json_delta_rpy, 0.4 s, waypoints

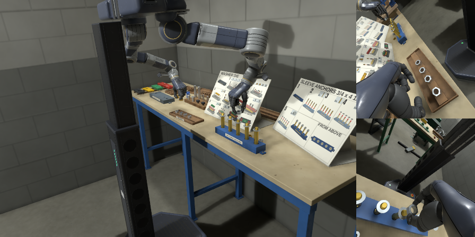R 409 -194 162, 0 0 -100, -98 18 0, 11, tips 16 28 124, 16 63 125, 7 45 65, -10 42 57, -22 41 52. L 384 370 101, 0 0 -100, 0 100 0, 19, tips 17 -23 107, 17 -71 108, 6 -43 74, -10 -40 66, -21 -39 59. Base. Camera -389 -1099 595, 43 83 -35, 87 -48 -8

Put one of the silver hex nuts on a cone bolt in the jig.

{"right": {"position": {"x": -0.3, "y": -0.6, "z": -4.6}, "rotation": {"roll": -0.2, "pitch": 0.0, "yaw": 0.0}, "grip": 0.00, "thumb": {"thumb_x": 0.1, "thumb_y": 6.0, "thumb_z": -1.2}, "index": {"index_x": 0.8, "index_y": -6.0, "index_z": -1.5}, "middle": {"middle_x": 0.0, "middle_y": 0.0, "middle_z": -0.1}, "ring": {"ring_x": -0.3, "ring_y": -0.6, "ring_z": 0.7}, "little": {"little_x": 0.4, "little_y": 0.0, "little_z": -0.1}}, "left": {"position": {"x": 0.0, "y": 0.2, "z": 0.0}, "thumb": {"thumb_x": 0.1, "thumb_y": -0.8, "thumb_z": 0.0}, "index": {"index_x": -0.8, "index_y": 0.0, "index_z": -0.3}, "middle": {"middle_x": 0.0, "middle_y": -0.1, "middle_z": -0.6}, "ring": {"ring_x": 0.0, "ring_y": 0.0, "ring_z": -0.6}, "little": {"little_x": 0.2, "little_y": 0.0, "little_z": 0.1}}, "base": {"forward": -0.1, "left": 0.0, "turn_left": 0.0}}
